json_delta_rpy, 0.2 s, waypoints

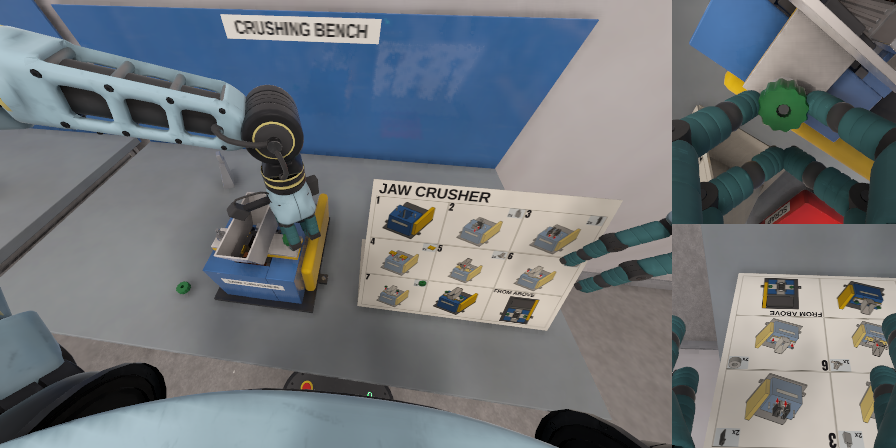R 283 -369 271, 0 0 -100, 0 100 0, 112, tips 19 -66 131, 19 66 131, -19 66 131, -19 -66 131. L 369 102 184, 0 0 -100, 82 57 0, 23, tips 19 19 130, 19 -19 131, -19 -5 126, -19 5 126. Camera 126 6 543, 60 5 -79, 9 -100 0

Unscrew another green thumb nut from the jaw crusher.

{"right": {"position": {"x": 0.5, "y": 0.1, "z": -0.2}, "thumb": {"thumb_x": 0.0, "thumb_y": 0.1, "thumb_z": 0.0}, "index": {"index_x": 0.0, "index_y": -0.1, "index_z": 0.0}, "ring": {"ring_x": 0.0, "ring_y": 0.1, "ring_z": 0.0}}, "left": {"position": {"x": 1.8, "y": 0.0, "z": 0.5}, "rotation": {"roll": 0.0, "pitch": 0.0, "yaw": 1.9}, "grip": 0.06, "thumb": {"thumb_x": -1.0, "thumb_y": -19.0, "thumb_z": -7.0}, "index": {"index_x": 0.0, "index_y": 30.0, "index_z": -14.0}, "middle": {"middle_x": 0.0, "middle_y": 11.0, "middle_z": -6.0}, "ring": {"ring_x": 0.0, "ring_y": -11.0, "ring_z": -6.0}}}
